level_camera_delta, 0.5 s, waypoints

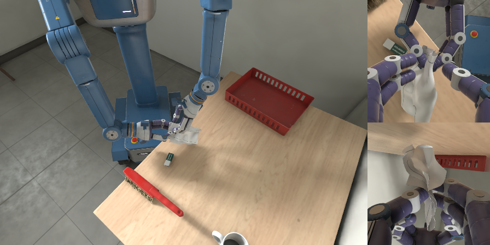R -58 705 493, 96 24 12, -16 14 98, 0, tips 0 -7 143, 12 7 145, -12 8 145. L -41 667 499, -50 86 -10, -20 0 98, 32, tips 0 26 145, 12 -23 146, -12 -25 147. Camera 799, -1 80 61, 100 2 0

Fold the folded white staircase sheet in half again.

R500500500t500516491i500489495m500487494 L514505503500501500508t500504500i500495500m500496500
